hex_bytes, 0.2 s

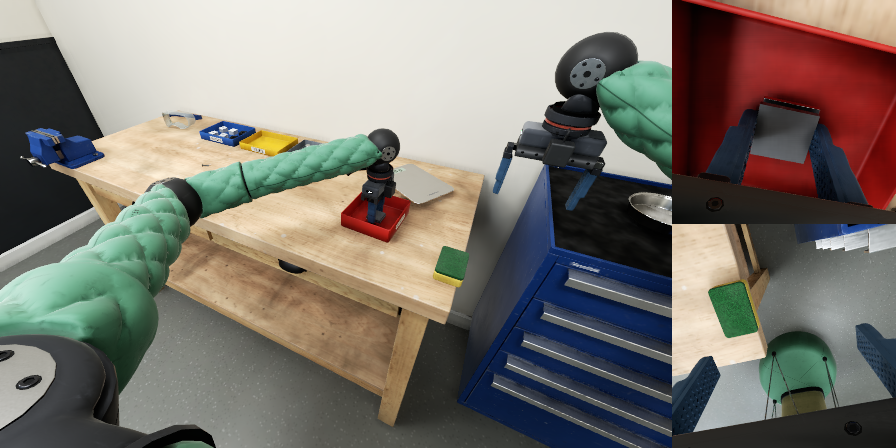R 362 303 464, 0 100 0, 89 0 -46, 110. L 114 525 699, 0 100 0, 51 0 86, 42. Camera 546, 0 63 78, 100 0 0

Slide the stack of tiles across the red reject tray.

80080080080080080000080C8078068077F6800765
